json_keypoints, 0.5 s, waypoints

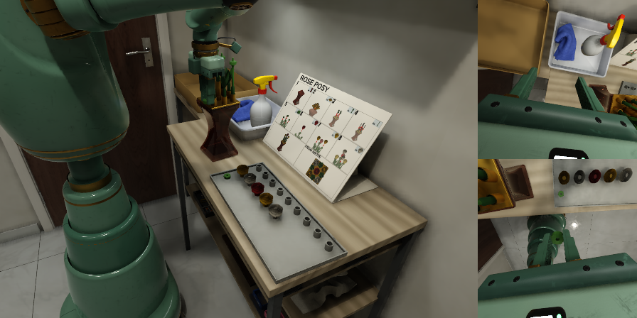R 342 -171 1083, -1 -1 -100, 7 -100 1, 21. L 566 261 1162, 38 -4 -93, -12 -99 0, 70. Base. Camera -7 -906 1393, 45 72 -53, 85 -52 1
{"right": {"points": [342.4, -170.6, 1203.1, 340.2, -151.1, 1083.0, 342.9, -191.8, 1083.3]}, "left": {"points": [520.5, 266.6, 1272.7, 560.4, 216.5, 1161.6, 571.0, 306.2, 1161.7]}, "base": [0.0, 0.0, 0.000]}

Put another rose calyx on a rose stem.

{"right": {"points": [391.8, -31.1, 1296.5, 389.6, -20.6, 1176.6, 391.1, -40.6, 1176.5]}, "left": {"points": [520.5, 266.8, 1272.8, 560.4, 216.6, 1161.7, 571.0, 306.3, 1161.7]}}
